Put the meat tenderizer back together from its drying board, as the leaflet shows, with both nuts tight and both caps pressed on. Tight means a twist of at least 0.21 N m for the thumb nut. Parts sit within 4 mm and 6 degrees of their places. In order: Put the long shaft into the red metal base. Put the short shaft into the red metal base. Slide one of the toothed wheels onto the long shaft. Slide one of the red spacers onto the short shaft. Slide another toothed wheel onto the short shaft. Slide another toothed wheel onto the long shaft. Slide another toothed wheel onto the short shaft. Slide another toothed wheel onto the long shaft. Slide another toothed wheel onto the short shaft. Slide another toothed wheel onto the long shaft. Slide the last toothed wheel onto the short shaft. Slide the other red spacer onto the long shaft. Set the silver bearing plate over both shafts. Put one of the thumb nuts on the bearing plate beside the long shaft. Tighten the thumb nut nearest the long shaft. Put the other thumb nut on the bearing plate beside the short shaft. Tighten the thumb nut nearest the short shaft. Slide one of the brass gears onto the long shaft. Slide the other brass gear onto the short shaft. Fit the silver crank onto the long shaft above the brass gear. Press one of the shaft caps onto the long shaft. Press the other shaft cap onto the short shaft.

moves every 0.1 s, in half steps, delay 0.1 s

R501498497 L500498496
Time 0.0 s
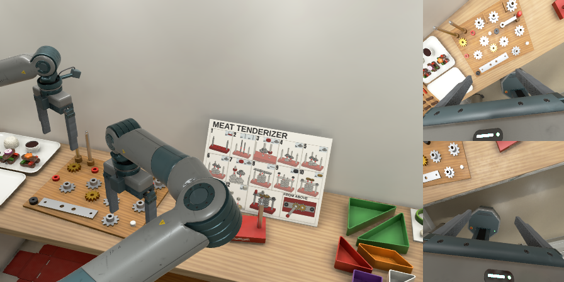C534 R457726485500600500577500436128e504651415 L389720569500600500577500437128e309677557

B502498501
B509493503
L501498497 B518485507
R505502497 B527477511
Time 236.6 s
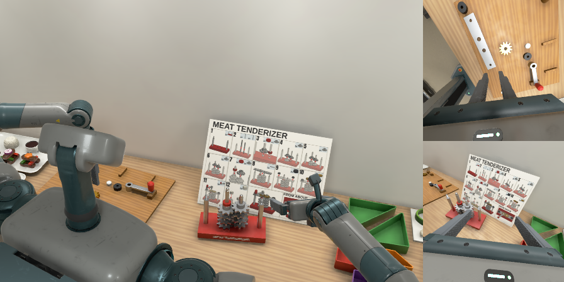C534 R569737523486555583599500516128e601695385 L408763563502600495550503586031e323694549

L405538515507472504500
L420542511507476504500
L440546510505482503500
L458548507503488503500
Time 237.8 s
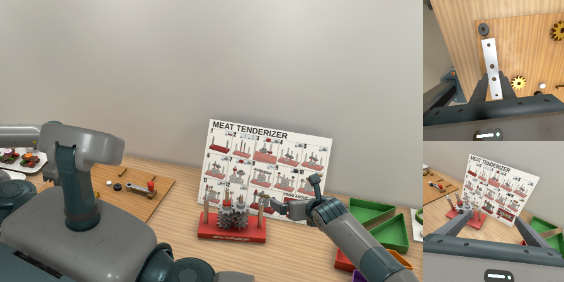C534 R569737523486555583599500516128e601695385 L387782566500600500530500595031e309699535

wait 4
L501498498
hold
hold
hold
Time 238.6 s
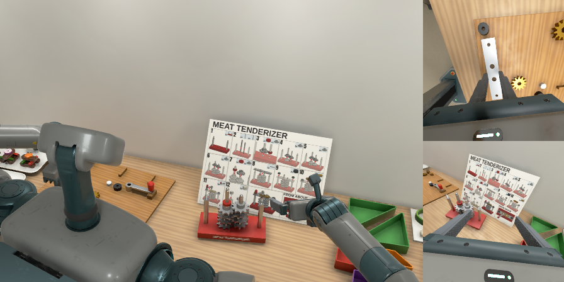C534 R569737523486555583599500516128e601695385 L387782566500600500530500595031e309699535

hold
L499500498500500500525
L499502498
L499508498
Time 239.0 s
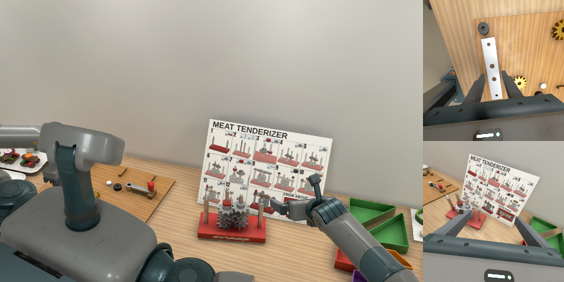C534 R569737523486555583599500516128e601695385 L387782566500600500530500595056e309699535

L499514498
L499520498
L498522499
L497524497
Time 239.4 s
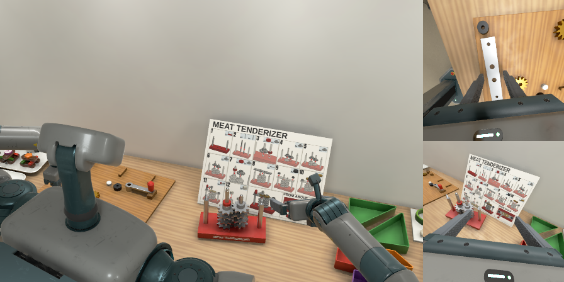C534 R569737523486555583599500516128e601695385 L387785566500600500530500595056e310700535

L497524497
L499522496
L501520496
L501514498
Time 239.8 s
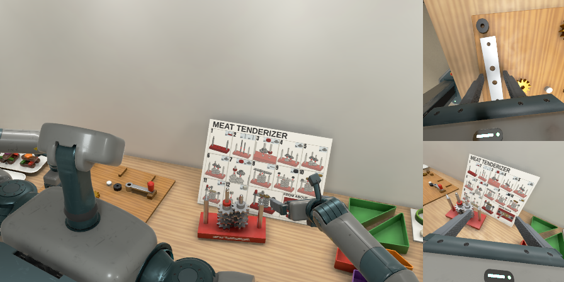C534 R569737523486555583599500516128e601695385 L387789566500600500530500595056e310701535

hold
L499504498
hold
hold
L499500498500500500460
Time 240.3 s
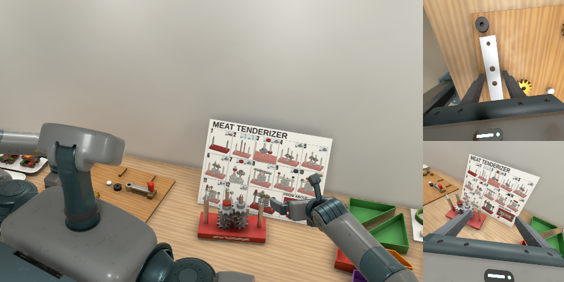C534 R569737523486555583599500516128e601695385 L387790566500600500530500595056e310701536

L499500498500500500460
L499500498500500500460
L499500498500500500490
L499500498500500500490
L499500498500500500490
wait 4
L499498496
L499496496
L497492497
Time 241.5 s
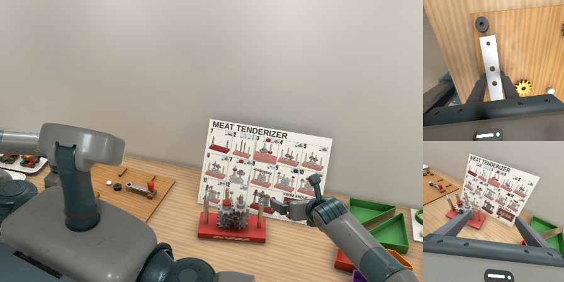C534 R569737523486555583599500516128e601695385 L387790566500600500530500595039e310701536

L498486499
L498476501
L500468500
L499456498
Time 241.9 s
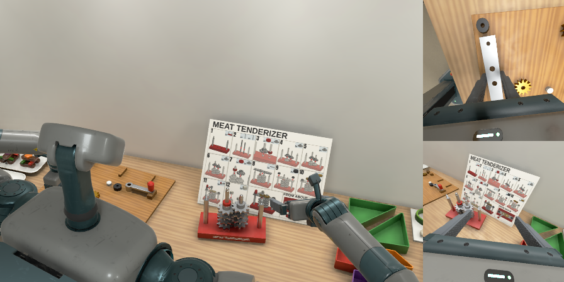C534 R569737523486555583599500516128e601695385 L387788566500600500530500595039e310701535

L499446498
L503438497
L512436497e506482507
Re501502502 L526434495
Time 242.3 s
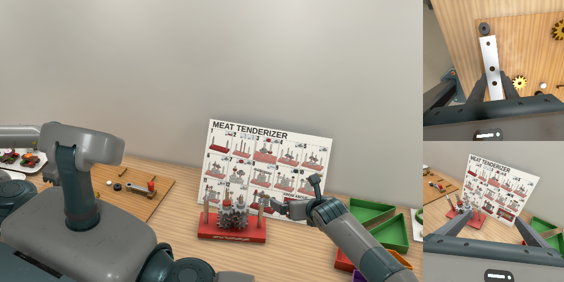C534 R569737523486555583599500516128e601695385 L387780566500600500530500596039e309700534

L542436493500498500500e527482532
Re501506502 L560440490
L574442491500496500500e555478558
Re501506502 L588448489500496500500
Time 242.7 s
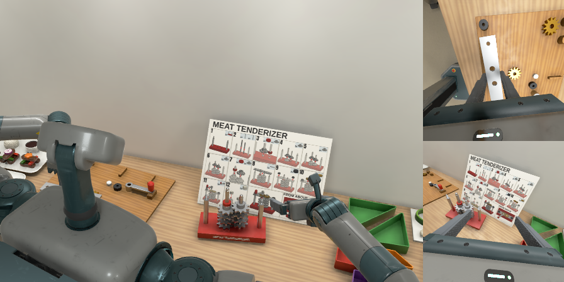C534 R569737523486555583599500516128e601694385 L394771565500600500529500596039e312697538

L598450486500494500500e580472574
Re501506502 L601452483
L603448483500494500500e591466571
L603450481
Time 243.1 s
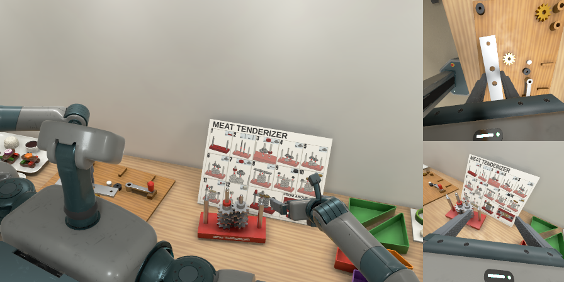C534 R569737523486555583599500516128e601694385 L409763563499600500526500597039e323694549

L605448482500494500500
L607448484500494500500
L610448485500494500500
L611448483499494498500
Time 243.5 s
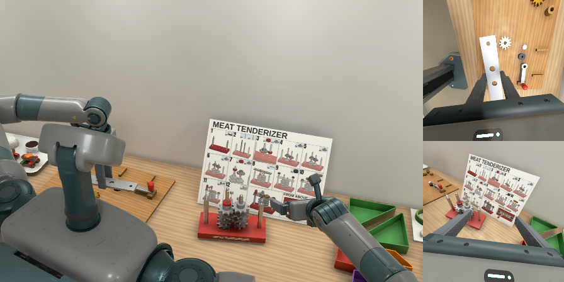C534 R570737523486555583599500516128e601695385 L425756561499600500523500597039e338689559

L611448481
L604448478499494498500e609460537
L600448479
L598448480500494500500
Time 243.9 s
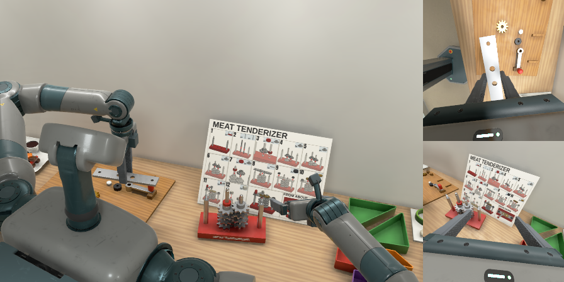C534 R570737523486555583599500516128e601695385 L443748558499600500520501598039e356684566

L599450482
L599452482502494499500
L599454482
L601462483501496498500e605468505
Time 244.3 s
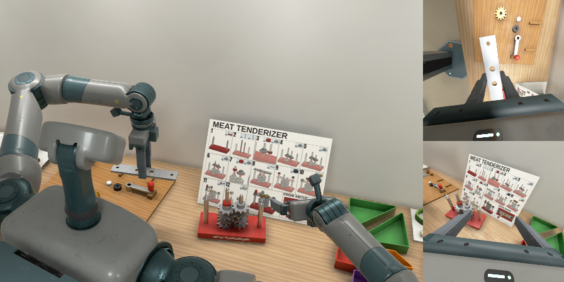C534 R570737523486555583599500516128e601695385 L458740556499600500517500599039e373678570

L601470483499496498500
L600482486
L596490487
L594496487502498499500
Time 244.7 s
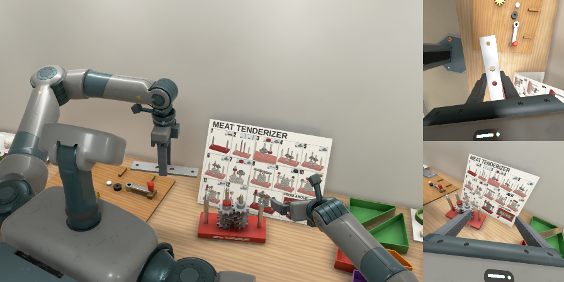C534 R570737523486555583599500516128e601695385 L474736554499600500515501599039e389673571

L594498487502496499500
L594500487
L594498487
L593498485499498498500
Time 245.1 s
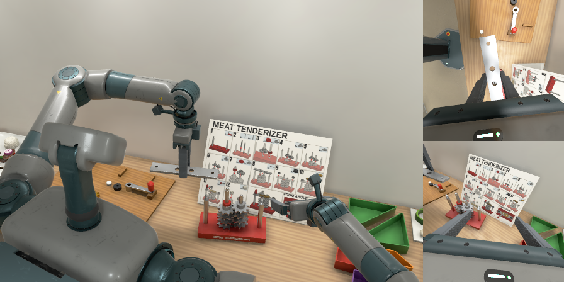C534 R570737523486555583599500516128e601695385 L490736552499600500514500599039e405673570

L590496482
L592498480501496498500
L594498481e594496471
L595498483501496498500
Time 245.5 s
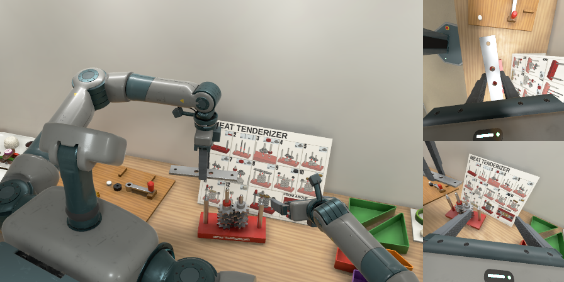C534 R570737523486555583599500516128e601695385 L505736549499600500512500599039e419673567

L591496484
L581500487
L569506488
L555514489502498499500
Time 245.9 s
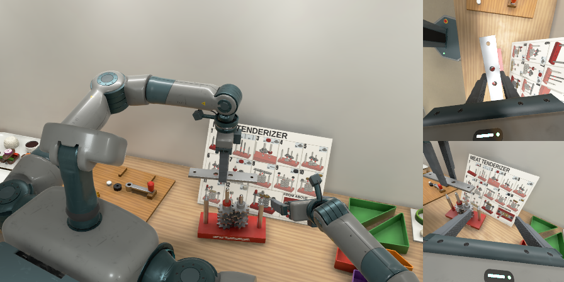C534 R570737523486555583599500516128e601695385 L519737547499600500511500599039e433672562

L542520493
L528526495
L516528498
L506528498499500498500
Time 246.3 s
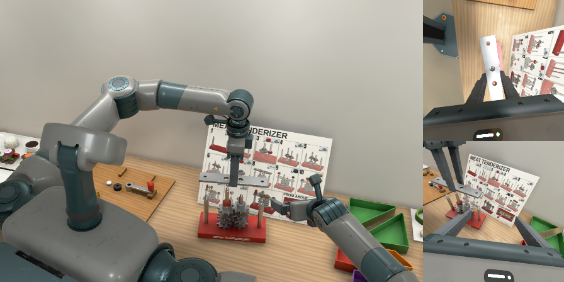C534 R570737523486555583599500516128e601695385 L526740546499600500510500600039e441674559

L501524498
L499518498
L498512499
hold
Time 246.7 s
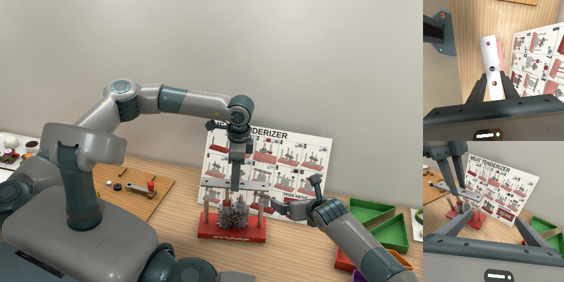C534 R570737523486555583599500516128e601695385 L527744546500600500510500599039e442677559

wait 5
L496496499
hold
hold
hold
hold
L498500501
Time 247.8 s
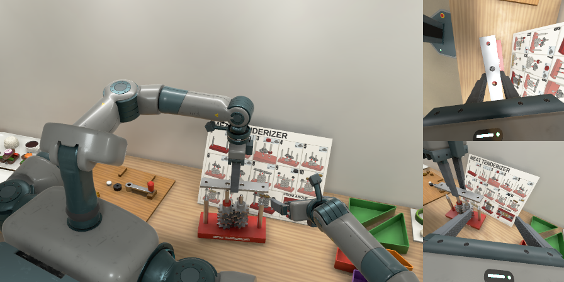C534 R570737523486555583599500516128e601695385 L527745546500600500510500599039e442678559

L498502501
L498506501
L496506501500498500500
L496508501
L496508501
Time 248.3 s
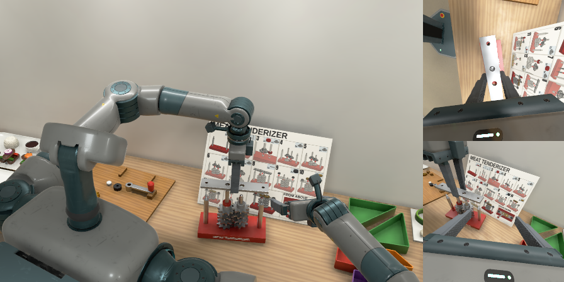C534 R570737523486555583599500516128e601695385 L527746546500600500510500600039e442678559

L496510501
L498512499
L498512499
L498510499
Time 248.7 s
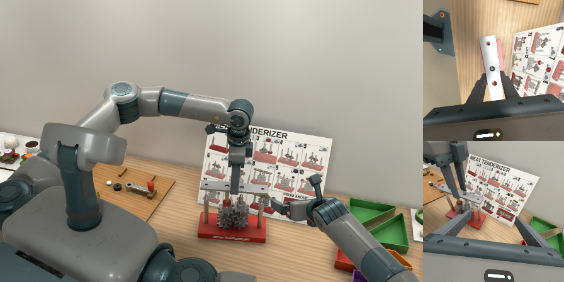C534 R570737523486555583599500516128e601695385 L527748547499600500509500600039e442679559

L498510499
L498510499
L496512499
L496512499
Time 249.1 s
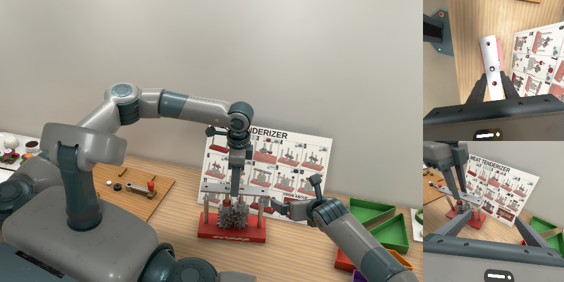C534 R570737523486555583599500516128e601695385 L527750547499600500509500600039e442680560

L496514499
L496512499
L496510501
L498508501
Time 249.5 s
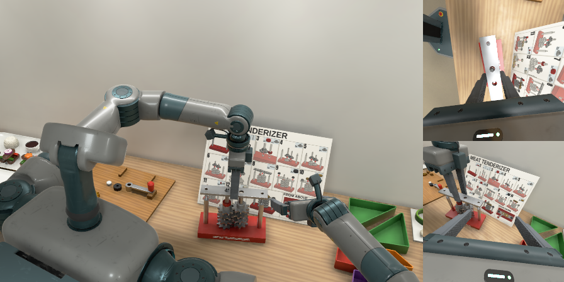C534 R570737523486555583599500516128e601695385 L527753547499600500509500600039e442682560

L498506499
hold
hold
hold
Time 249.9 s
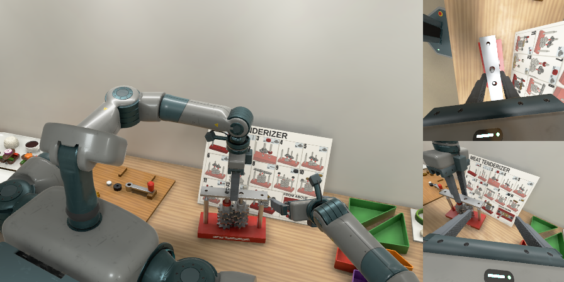C534 R570737523486555583599500516128e601695385 L527754547499600500509500600039e442683560

hold
L497498497
L499500496
L499502496
L499502498
hold
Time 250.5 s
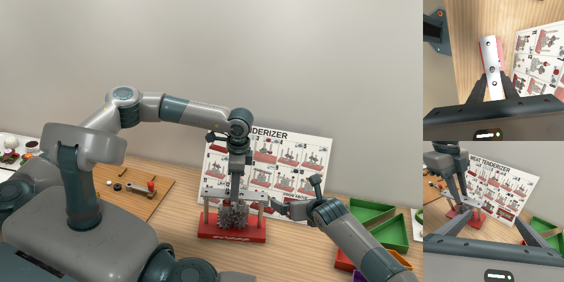C534 R570737523486555583599500516128e601695385 L527755546499600500509500600039e442683560

hold
L496498499
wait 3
L498498499
hold
L498502499
L498504499
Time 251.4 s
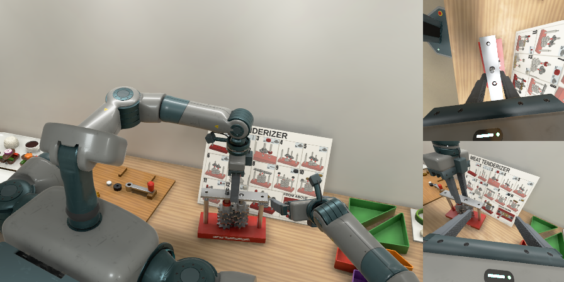C534 R570737523486555583599500516128e601695385 L527755546499600500509500600039e443683560

L498506499
L495506497
L495506497
L495508497
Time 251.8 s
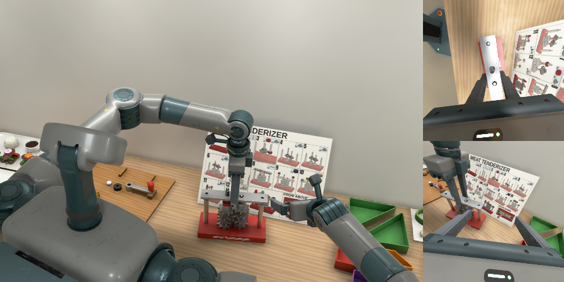C534 R570737523486555583599500516128e601695385 L527757546499600500509500600039e443684560

L498510499
L498512499
L498512499
L496510499
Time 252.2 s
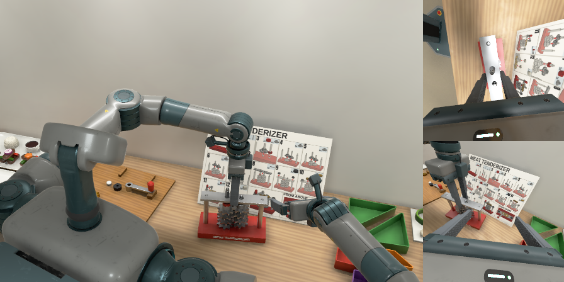C534 R570737523486555583599500516128e601695385 L527759546499600500509500600039e443685560

L496508499
L498506499
L498504499
L498504499
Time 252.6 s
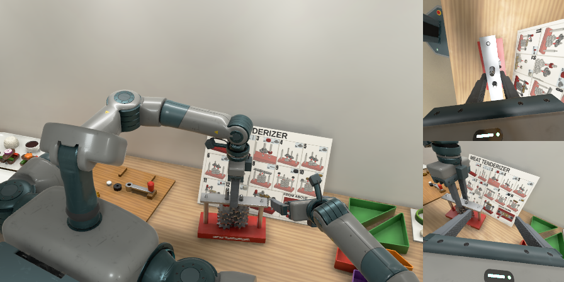C534 R570737523486555583599500516128e601695385 L527760546499600500509500600039e443686560

hold
hold
hold
L496500499500502500514
L498500499500500500511
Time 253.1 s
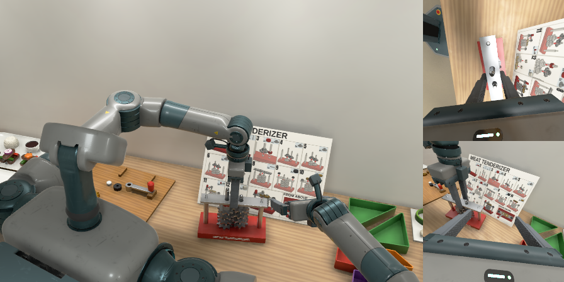C534 R570737523486555583599500516128e601695385 L527761546500600500509500600039e443687560

hold
L498498499500500500500
hold
hold
L496492501
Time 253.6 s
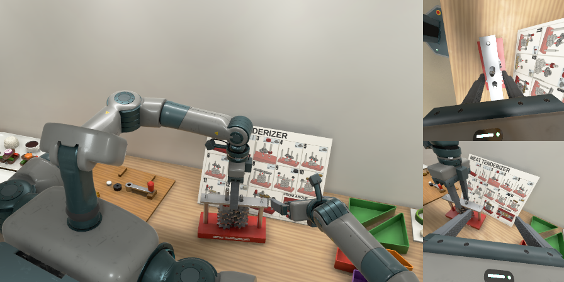C534 R570737523486555583599500516128e601695385 L527761546499600500510500600050e443687560

L496484501
L496470501
L496456501
L496438499
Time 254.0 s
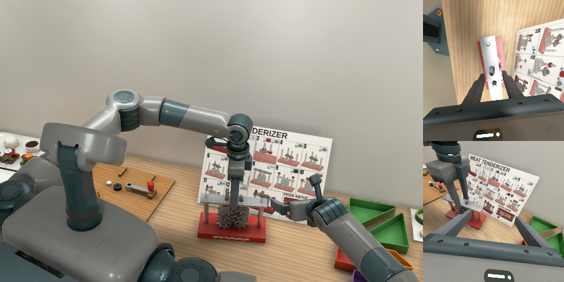C534 R570737523486555583599500516128e601695385 L527759546500600500510500600050e443686560

L493422498
L485412500
L477410506
L460422515500502500500
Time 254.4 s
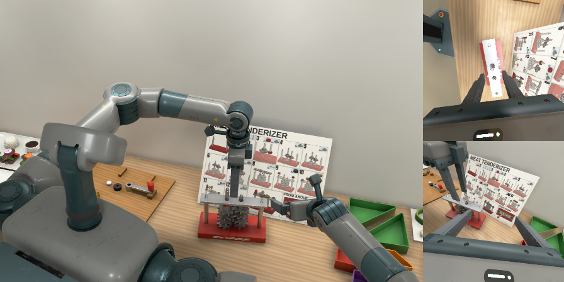C534 R570737523486555583599500516128e601695385 L526747546500600500510500600050e442680560

L445434525500504500500
L426458534
L410476543500506500500e419486530
L396492551500506500500
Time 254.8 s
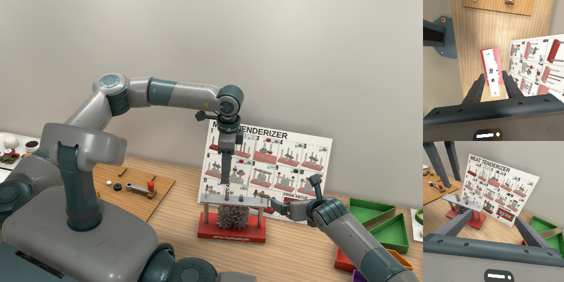C534 R570737523486555583599500516128e601695385 L518738550500600500511500599050e435674562

L384502556500508500500
L379510557
L379516557499506502500
L381520557499506502500
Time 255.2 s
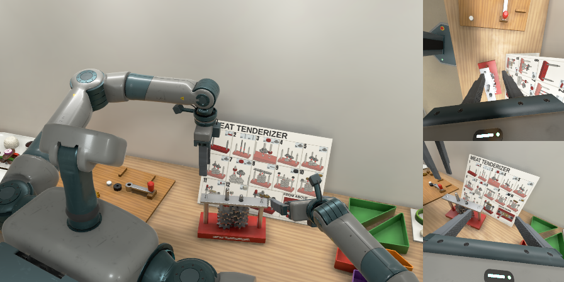C534 R570737523486555583599500516128e601695385 L501738559500600501515499599050e418674568

L384524556499508502500
L384532554
L383542552500506500500e387528512
L383548550500506500500
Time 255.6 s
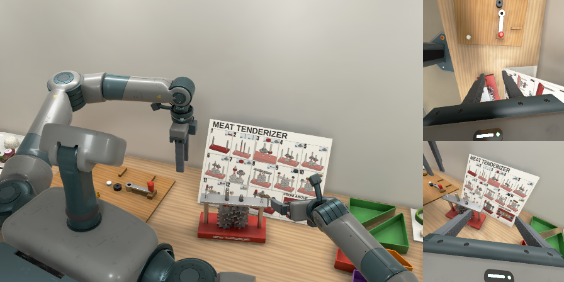C534 R570737523486555583599500516128e601695385 L483742568500600500519500598050e400678571

L386550547500508500500
L389552548
L391554550500506500500
L390556552500506500500
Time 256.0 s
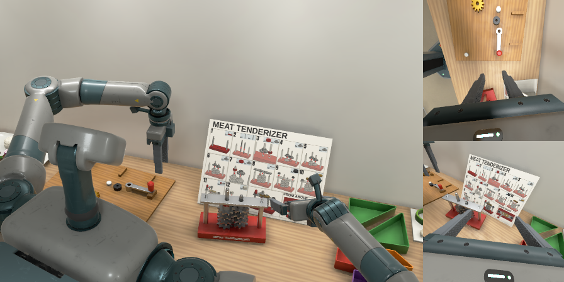C534 R570737523486555583599500516128e601695385 L466750576500600500522500598050e382683572

L389558550500506500500
L385556551500506500500e406532482
L385554549500506500500
L387554551501506502500
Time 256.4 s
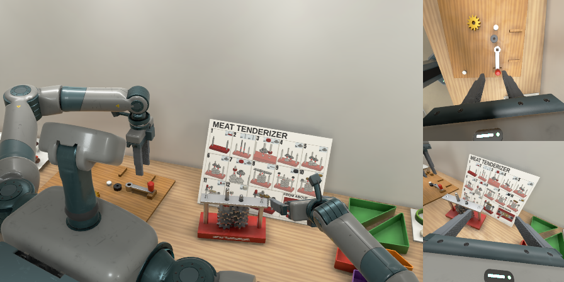C534 R570737523486555583599500516128e601695385 L449760584500600500525500597050e366689570

L395554547501506502500
L408552543501506502500
L421550536
L438552525502504499500
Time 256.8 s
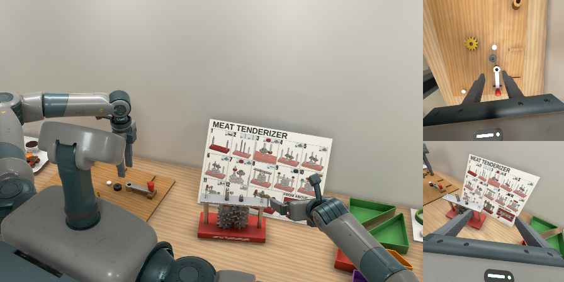C534 R569737523486555583599500516128e601695385 L433768591500600499529501596050e353693566

L455552516
L473552507
L486548502
L494542500500500500500
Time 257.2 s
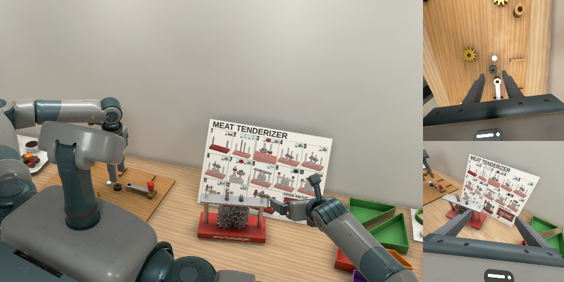C534 R569737523486555583599500516128e601695385 L426776594500600500530500595050e347697564

L498534499e507508502
Re501502504 L498522499
L498514499e507500502
Re501510504
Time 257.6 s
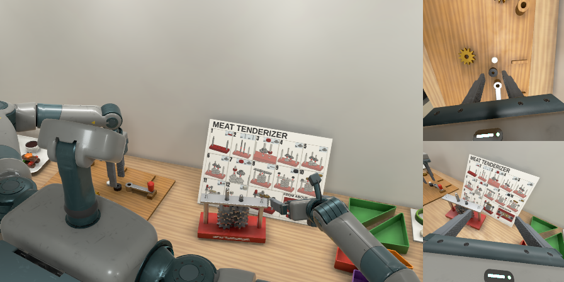C534 R570737523486555583599500516128e601694385 L425782594500600500530500595050e347699564

L499500498e505496503
hold
hold
hold
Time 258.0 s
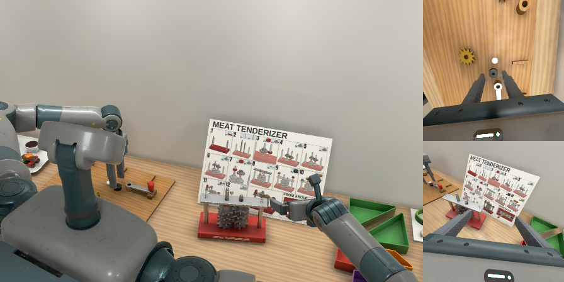C534 R570737523486555583599500516128e601695385 L425783594500600500530500595050e347700564

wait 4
L502498499
hold
hold
hold
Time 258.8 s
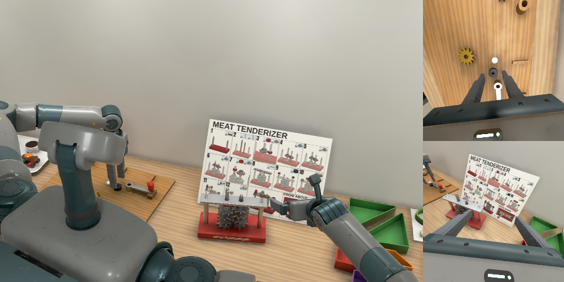C534 R570737523486555583599500516128e601695385 L426783594500600500530500595050e347699564

hold
L498502499500500500494
L498504499
L498510499
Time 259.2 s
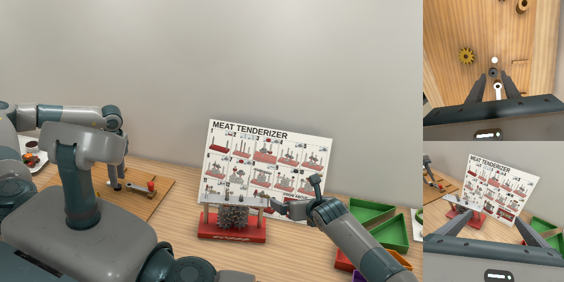C534 R570737523486555583599500516128e601695385 L426783594500600500530500595044e347699564

L498514499
L498520499
L497524497
L497524497
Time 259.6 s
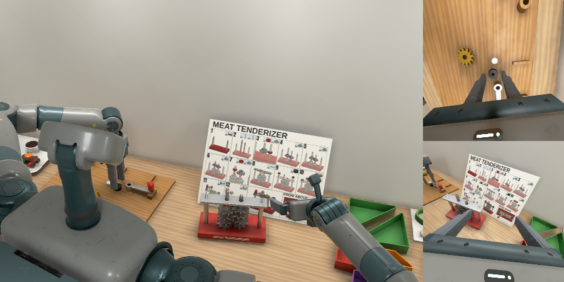C534 R570737523486555583599500516128e601695385 L425785594500600500530500595044e348700564

L497520497
L498516499
L498512499
hold
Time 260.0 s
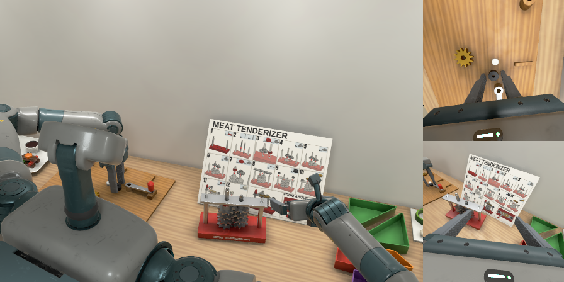C534 R570737523486555583599500516128e601695385 L425789594500600500530500595044e348702564

hold
hold
hold
L498498499500500500460
L498498499500500500460
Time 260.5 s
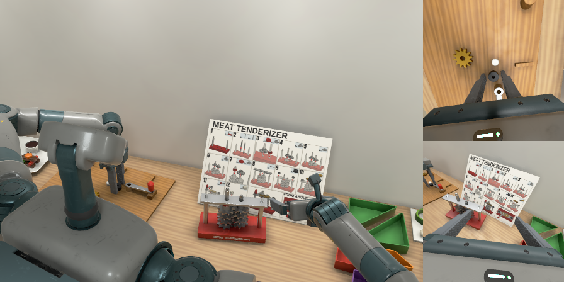C534 R570737523486555583599500516128e601695385 L425790594500600500530500595044e348702564

L499498498500500500471
L499498498
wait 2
L498496499
L498494499
L498488499
L498482499500498500500
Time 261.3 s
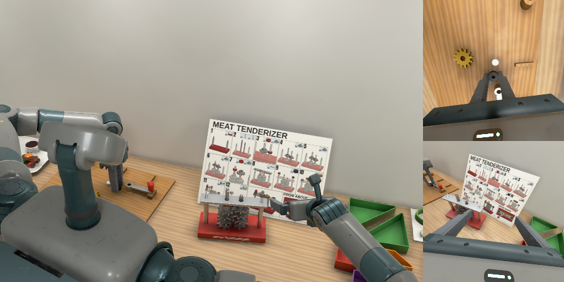C534 R570737523486555583599500516128e601695385 L425789594500600500530500595028e348702564

L498474501500494500500
L498466501500488500500
L502454499500480500500
L507444496500474500500
